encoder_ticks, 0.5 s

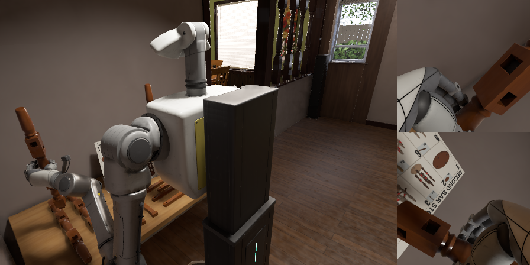R joints 35 38 -72 125 -46 -95 -2, 570 -173 954, 70 -71 -1, 71 70 0, 29, tips 15 27 134, 25 72 135, 7 72 135, -11 72 131. L joints -6 12 -4 127 -32 -40 128, 572 355 975, 94 -34 -1, -34 -94 0, 29, tips 14 -26 134, 26 -69 136, 6 -72 135, -11 -72 131. Torso joints 671. Base. Camera -430 486 1411, 65 -65 -39, -72 -69 -4
2451,2484,1225,3465,1530,970,2020,29,15,27,134,25,72,135,7,72,135,-11,72,131,1976,2189,2006,3499,1682,1594,3506,29,14,-26,134,26,-69,136,6,-72,135,-11,-72,131,671,0,0,2048

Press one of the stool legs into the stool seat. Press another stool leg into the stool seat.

2451,2484,1226,3461,1525,965,2017,14,16,56,125,23,56,130,6,64,132,-11,68,130,1973,2187,2007,3499,1684,1605,3509,14,13,-55,125,23,-53,130,6,-62,131,-11,-70,131,671,0,0,2048
